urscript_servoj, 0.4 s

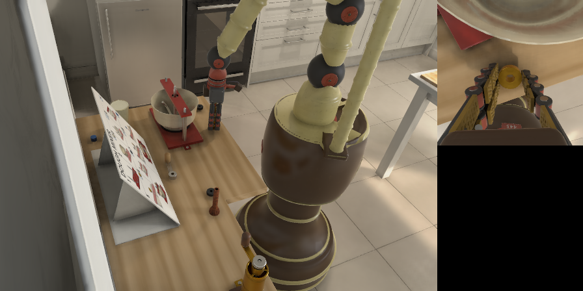R joints -5 0 36 119 -1 25 -4, 410 32 43, 0 -1 -100, 17 -99 1, 34. Torso joints 148. Base. Camera 344 1164 912, 3 -75 -66, -99 -10 7
servoj([-0.0856, -0.0009, 0.6282, 2.0781, -0.0121, 0.4332, -0.0705])
rq_move(189)
set_torso([0.148])
set_base([0.000, 0.000, 0.0000])

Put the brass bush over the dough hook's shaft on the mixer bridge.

servoj([-0.0820, -0.0960, 0.5139, 2.0749, -0.0083, 0.6494, -0.0783])
rq_move(255)
